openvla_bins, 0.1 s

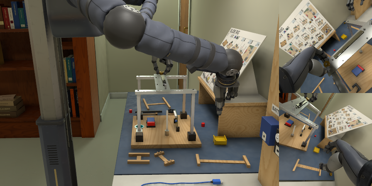R 270 47 913, 6 90 43, 29 -43 86, 44, tips 15 18 124, 24 76 125, 6 76 125, -10 40 66, -21 39 60. L 102 -99 1249, 2 95 30, -98 -4 21, 18, tips 14 -31 124, 24 -63 125, 6 -64 125, -10 -43 56, -22 -42 50. Base. Camera 1362, -2 -95 -30

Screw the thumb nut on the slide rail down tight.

128 128 128 128 128 128 117 128 128 128 128 128 128 128 128 128 128 128 128 128 128 128 128 128 128 128 128 128 7 128 128 128 128 128 128 128 128 128 128 128 128 128 128 128 128 128 128
